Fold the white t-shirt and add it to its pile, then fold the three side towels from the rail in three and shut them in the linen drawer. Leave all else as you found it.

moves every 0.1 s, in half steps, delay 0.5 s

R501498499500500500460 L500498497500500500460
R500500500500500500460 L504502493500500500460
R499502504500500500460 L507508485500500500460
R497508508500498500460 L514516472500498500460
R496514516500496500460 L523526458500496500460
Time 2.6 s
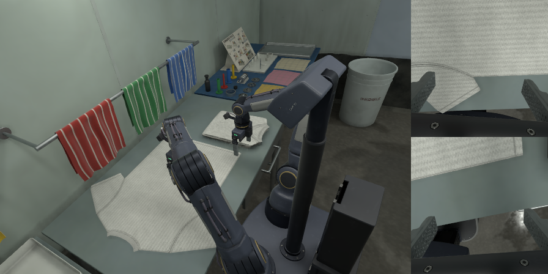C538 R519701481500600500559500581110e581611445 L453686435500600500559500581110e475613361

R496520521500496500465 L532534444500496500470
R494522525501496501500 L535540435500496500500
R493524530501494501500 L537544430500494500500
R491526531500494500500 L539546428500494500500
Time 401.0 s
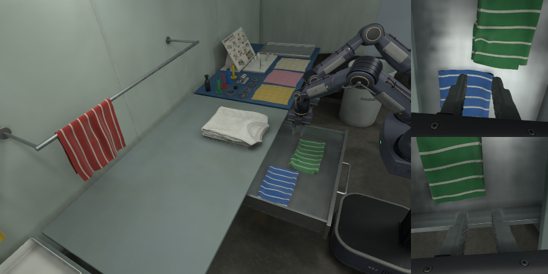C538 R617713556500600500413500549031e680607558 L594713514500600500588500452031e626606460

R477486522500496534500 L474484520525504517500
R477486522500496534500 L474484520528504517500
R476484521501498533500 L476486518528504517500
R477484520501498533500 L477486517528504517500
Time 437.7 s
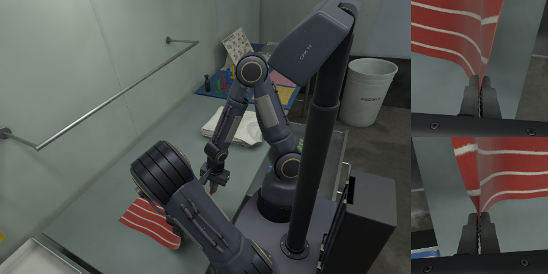C538 R481707425488599507413486547003e522580433 L453707373488599506587514453002e466581331

R467514521490502484500 L469514522492502483500
R469518519489502483500 L469516522490502482500
R472520520490500482500 L469518522490500482500
R473520521490500482500 L469520522489500480500
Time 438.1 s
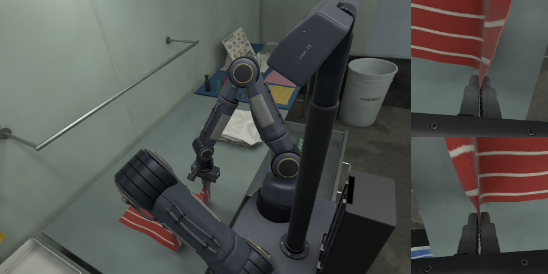C538 R474708429495600503413495548003e517584440 L446708378495600503588505453002e457586332

R472520520489502480500 L470520521489502480500
R473520521489502480500 L471520522489502480500
R472524520489500480500 L472524520489500480500
R473524518489500480500 L473526518487500481500
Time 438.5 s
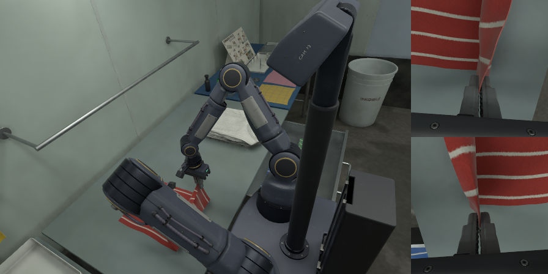C538 R466711433508600495413510549003e510592446 L438711384509600496587491451002e447594336

R473528518487502479500 L470530518487500481500
R474528520489502480500 L472528520489500480500
R473530518489500480500 L473530518489500480500
R473528515489498480500 L474530520487500479500
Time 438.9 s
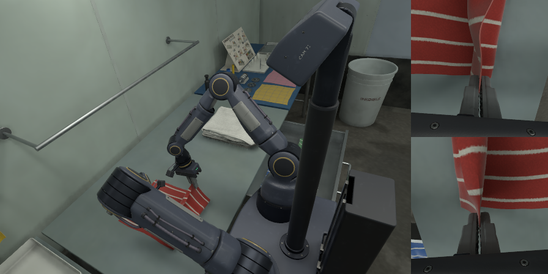C538 R460715438523597487416526548003e500602451 L431715388523597488584474452002e438605342

R474528514489500480500 L474532517487500479500
R476528515489500480500 L474530514489500480500
R479528513490500482500 L480526511492500483500
R482524510490500484500 L483522508492500486500
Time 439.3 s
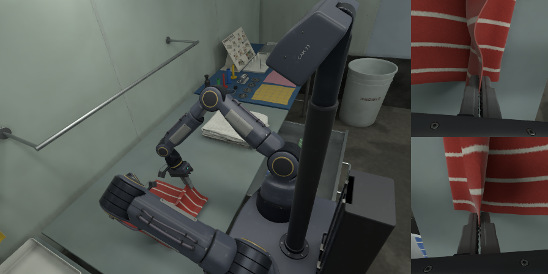C538 R454720441535591480421540546003e491615454 L426720392535592480580460455002e432619349

R489516506493500490500 L489516506493500490500
R493510504496500493500 L494510503496500493500
R499504501 L499502501497502497500
hold
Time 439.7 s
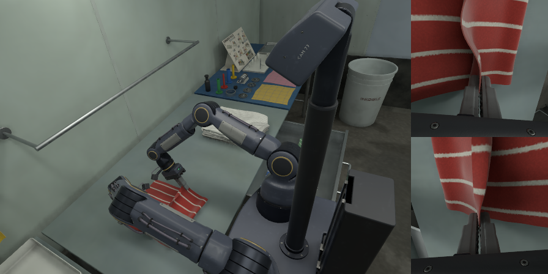C538 R448726445548583472428555542003e482632454 L420727396548583473572445459002e429638358

L501498499500500500500
L503500497
hold
R501498499500500500527 L503498497500500500528
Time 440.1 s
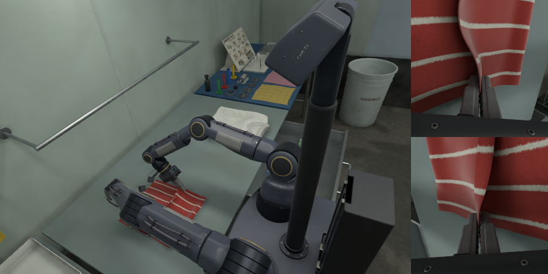C538 R445731447556576467434565538003e478646452 L416731398556576468566435462002e430652363

R503496500501500501500 L501496499500500503500
R503494500503500506500 L501494499501500504500
R503492500504500507500 L501494499503500506500
R501492499504500507500 L503494497503500506500
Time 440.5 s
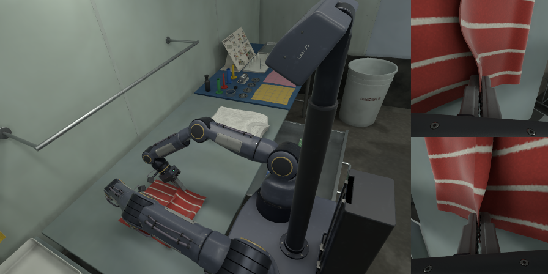C538 R444732447557576467435566538003e477647452 L416731398557576468566435462002e430653364

L501496499
L501498499501500501500
L501498499
hold
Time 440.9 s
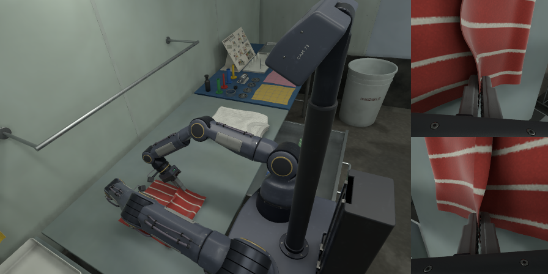C538 R445731448556577468433564538003e478645453 L416731398556577468567436462011e430651364

hold
hold
hold
hold
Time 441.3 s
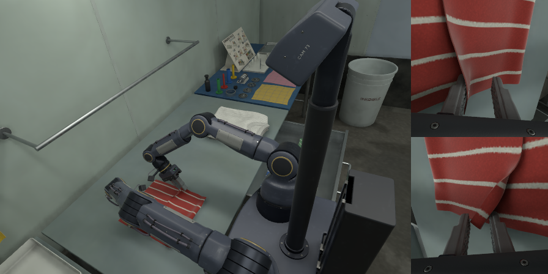C538 R444730448553579469432561539030e479642453 L416731398554579469568438461030e430649363

R501498501503500503500 L500498500503500503500
R499496501504500507500 L499496501504500507500
R496490504507500513500 L497492503507500513500
R491488506510500516500 L494488506510500518500
R490482507513500521500 L489482506514500523500
R490480504514500526500 L487478507515500524500
R491474503515500527500 L491474503515500527500
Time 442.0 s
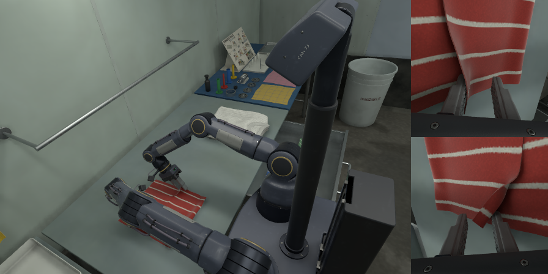C538 R444730448553579470431561540030e479641453 L416731398553579470568439460030e430648362

R494472500517500526500 L497472503515500527500
R503468497517500526500 L506468497515500527500
R509468492514500526500 L511470494515500524500
R507478493508500517500 L511478494510500516500
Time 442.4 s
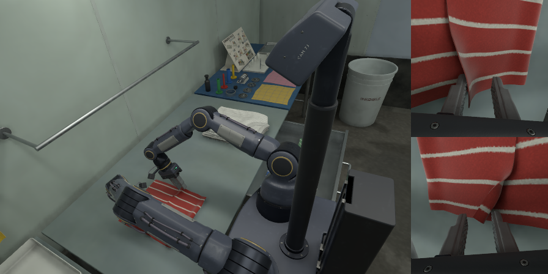C538 R443728449544587475425550543030e482633454 L414729400543587475575450457030e430638359

hold
R500500500
hold
R504496496501500501516 L506496497501500501516
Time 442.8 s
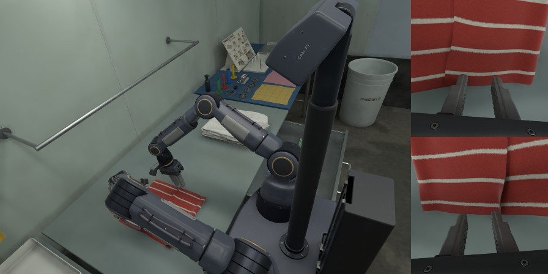C538 R441723449527595485418530548030e488619453 L413723400526595485583470452030e432623353

R517490486506500509500 L520490492506500509500
R530484473510500516500 L537482486510500516500
R543482464510500518500 L553482482510500518500
R550490457510500516500 L560490478508500517500
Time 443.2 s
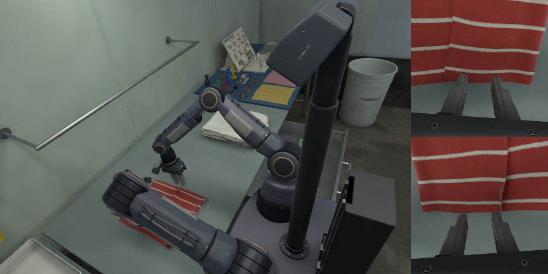C538 R442721449519597489416522549030e491613453 L414721400519598489584478451030e434617351

R551498452508500514500 L564500477508500514500
R553502451506500511500 L567504474507500510500
R550506457504500507500 L561508474504500507500
R541510465503500506500 L551508478503500506500
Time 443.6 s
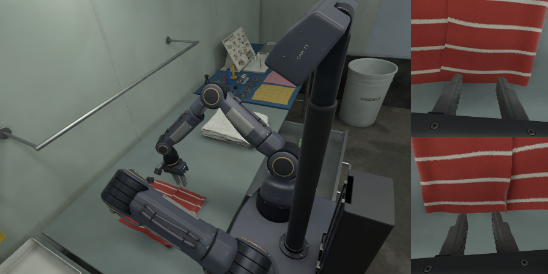C538 R444720447516598491415518549030e495607451 L417720399516598492585482451043e436611348

R530510473501500504500 L537508483
R520506483 L524504490501500501500
R511502492501500501500 L511502494501500501500
L506500497
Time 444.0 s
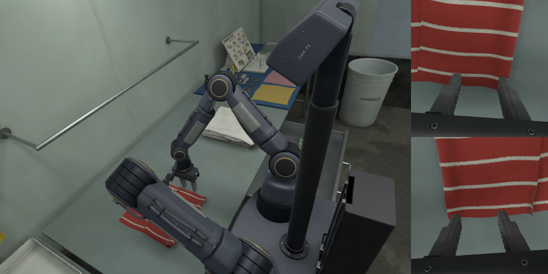C538 R455718437503600498413504550046e501597446 L431719394503600498587496450046e444601346

hold
hold
R503510497 L501510499
R504522493 L503522497
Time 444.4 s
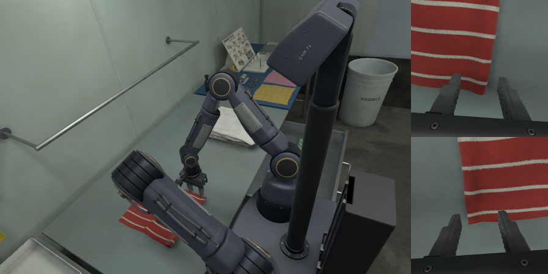C538 R462720431500600499414501550046e501595442 L439720391500600500587500450046e448597347

R506538492 L504538496500502500500
R507546490 L506546494
R507542490 L503544494
R506528492501502499500 L500530497
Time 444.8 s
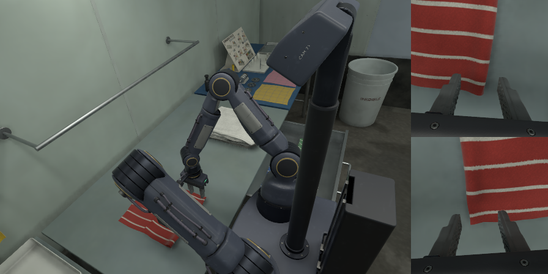C538 R462720431500600500414500550046e501594441 L439721390500600500587500450046e448597347

R504514496 L501516499
hold
hold
hold
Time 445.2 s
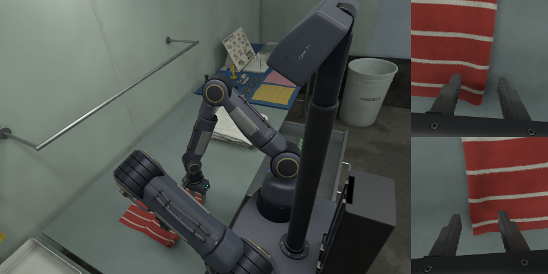C538 R463728430500600500414500550046e496598440 L440728390500600500586500449046e446601351

R500508500 L501506496
R499522501 L501520493
R499528501 L501524493
R499518501 L500516497
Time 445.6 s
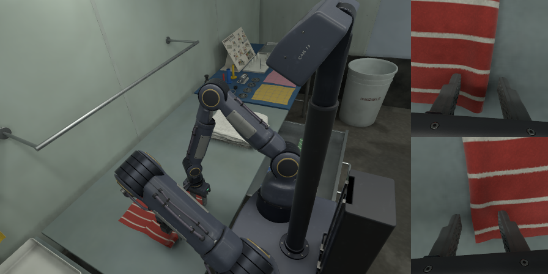C538 R464732429501600500414500551046e492601438 L440732389500600500586500449046e445604354

R500508500 L501506499
R503504500 L501504499
L501504499
L501504499
hold
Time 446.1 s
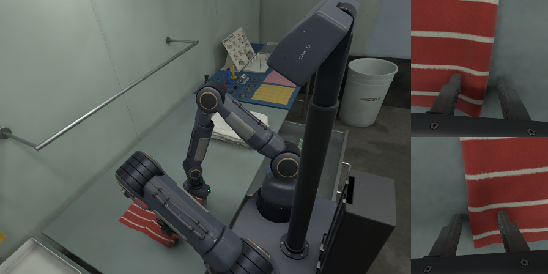C538 R463735429501600500414501551046e490604438 L440735389500600500586500449046e444606355

hold
hold
hold
hold
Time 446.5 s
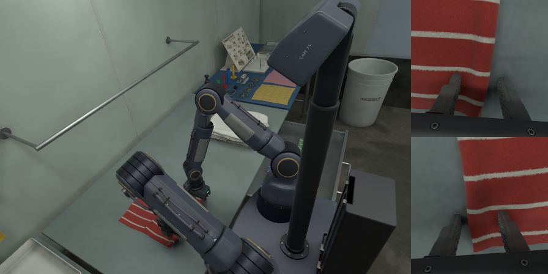C538 R463736429500600501414500551046e489604438 L439736389500600501586501449046e444606356

L501504499499500499500
hold
hold
R503502500500500500497 L501504499499500499497
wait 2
R503502500499500499500
R504502499499500499497 L504502499500500500497
hold
R504502499499500499497 L503502497499500499497
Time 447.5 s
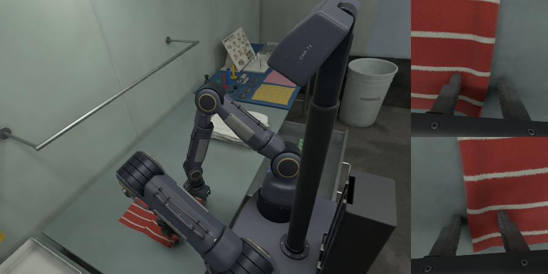C538 R463736429500600501414499551046e489604437 L439736389500600500586500449046e444606356

L503502497
R504502499501500499497 L503502497499500499497
hold
R503504497499500499497 L503502497500500500497
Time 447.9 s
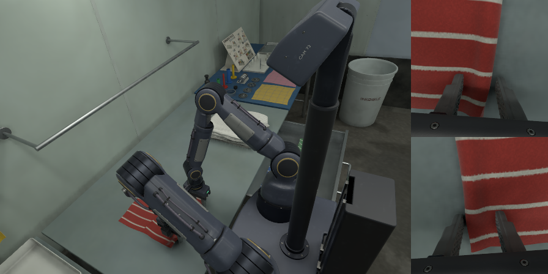C538 R463736429500600500414499551040e489604438 L439736389499600500586501449040e444606356

R503504497499500499500 L503504497
R504504499499500499497 L504504499499500499497
hold
R504504499500500500497 L503504497499500499497
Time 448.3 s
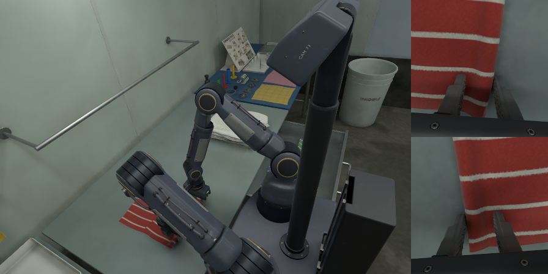C538 R463736429500600500414500551034e489604438 L439736389500600500586500449035e444606356

hold
R504502499499500499497 L504504496499500499497
hold
R504504499499500499497 L504504496499500499497
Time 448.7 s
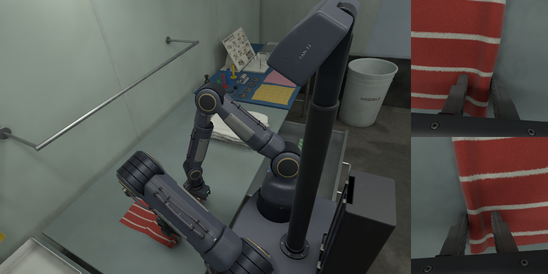C538 R463736429500600501414500551029e489604438 L439736389499600500586501449029e445606356

hold
R503504497501500499497 L503504497500500500497
R503504497
R504504499499500499497 L503504497499500499497
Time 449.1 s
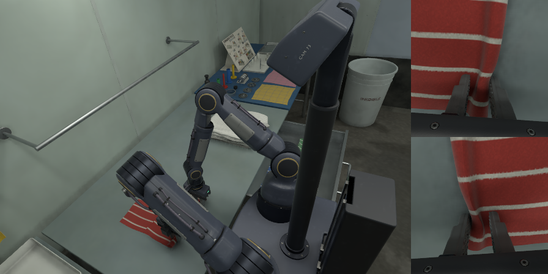C538 R463736429500600500414500551024e489604438 L439736389500600500586500449024e444606356

hold
R504504499499500499497 L503504497499500499497
hold
R504502499500500500497
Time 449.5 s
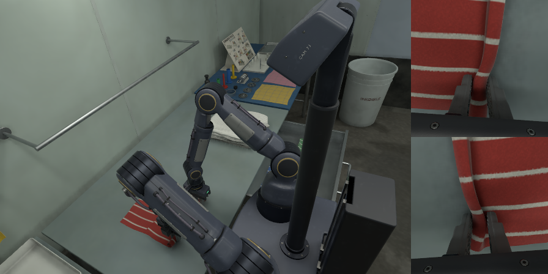C538 R463736429500600501414499551019e489604438 L439736389499600500586501449019e445606356

hold
R504504499501500499497
hold
L503504497500500500497
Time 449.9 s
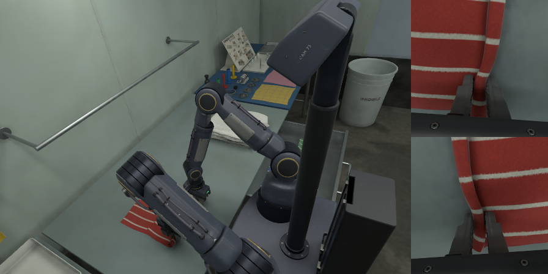C538 R463736429500600500414500551015e489604438 L439736389500600500586500449016e444606356

hold
hold
hold
hold
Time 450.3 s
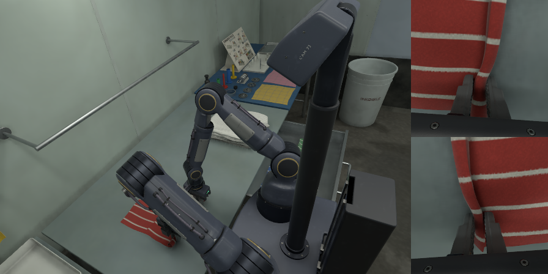C538 R463736429500600501414499551013e489604438 L439736389500600500586500449016e444606356

hold
hold
R503504500499500499494 L501504499499500499493
R503504500499500499494 L501504499499500499493
R503504500500500500494 L500504497500498500494
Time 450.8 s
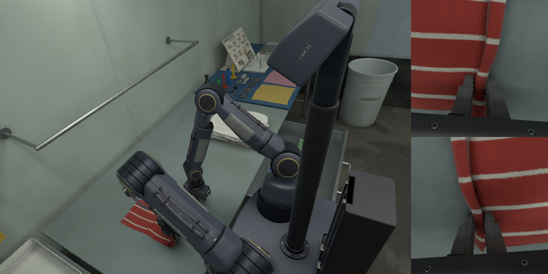C538 R463736429500600501414500551013e489604437 L440736389500600500586500449015e445606356

L500504497500498500494
L500504497500500500495
hold
R504504499
hold
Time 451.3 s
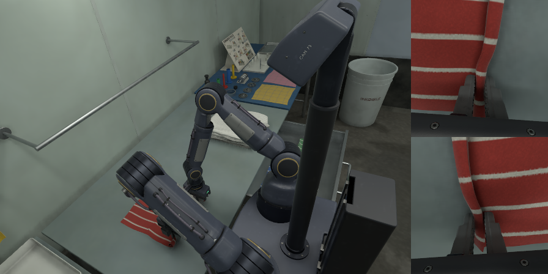C538 R463736429500600500414500551013e489604438 L440736389500600500586500449011e444606356

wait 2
R503502500 L500502497
R503500500 L499498499
R501494499 L499492499
R500486500 L497484500500498500500
R499478501 L499476501
R496474501499500499500 L496470504500498500500
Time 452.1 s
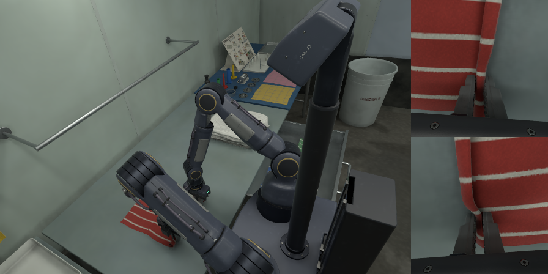C538 R463736429500600501414499550009e489604437 L440736389500600500586500449011e444606356

R491466503500500500495 L493464504
R490462504 L489462506
R493472501 L491474503
L497490500
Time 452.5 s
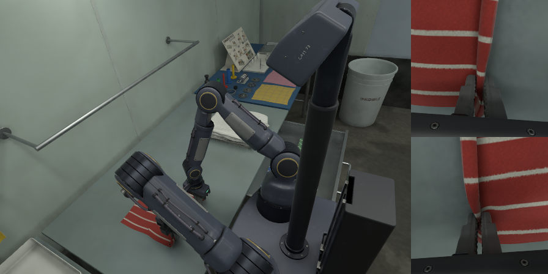C538 R463735429500600501414500550005e490603438 L439735389500600500586500449010e444605355

hold
hold
hold
hold
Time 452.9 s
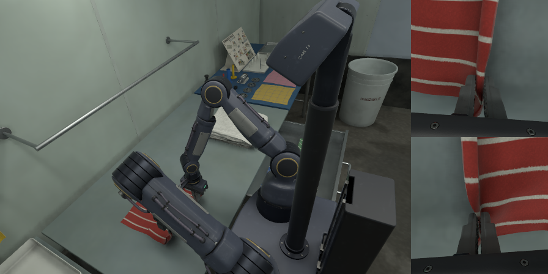C538 R461727430500600501414500550004e495599440 L437727390500600500587500450010e445602350

R493478504 L491478503501498501500
R482454507500500503500 L483456508
R476440510 L479442510501500504500
R476440510503500503500 L479440510
R474436511 L476436510501500504500
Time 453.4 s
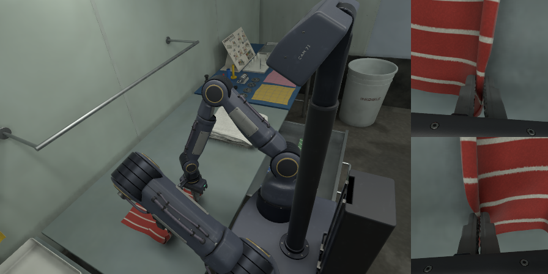C538 R461727430500600500414500551003e495599440 L437726390500600500587500450010e445601349

R474436511503498503500 L476436510
R477436511 L476436510501498501500
R476436510501500504500 L476436510503498503500
R474434511501500504500 L476436507
